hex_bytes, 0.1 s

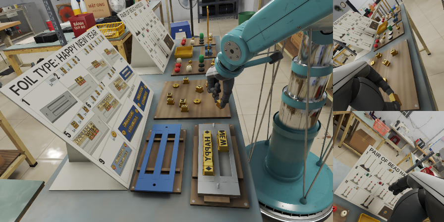R 78 60 954, 0 100 0, -92 0 38, 96, tips 15 -12 123, 21 106 124, 4 106 125. L 111 330 506, 0 100 0, 35 0 -94, 6, tips 15 -32 124, 16 -61 125, 7 -45 64. Base. Camera 379, -7 56 82, 99 13 0

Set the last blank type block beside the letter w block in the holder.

8008008008008008000008008008008008008008008008007ED8298037FE7FF79DFFF800800800800800800800800800800800800
